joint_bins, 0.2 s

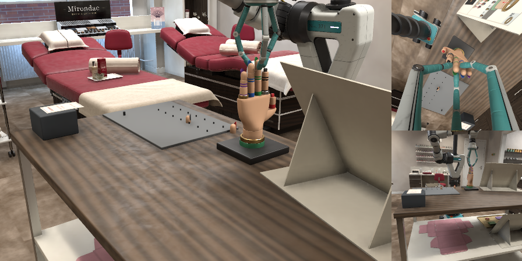R joints 123 21 -90 98 -64 96 -99, 418 39 1094, 1 -1 -100, 100 -4 1, 22, tips 0 -18 198, 14 8 198, -15 8 198. Torso joints 279. Base. Camera 1196 757 1285, -59 -74 -33, -78 63 -2

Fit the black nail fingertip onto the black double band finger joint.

128 128 128 128 128 128 128 44 128 127 128 129 129 128 127 129 128 128 128 128 128
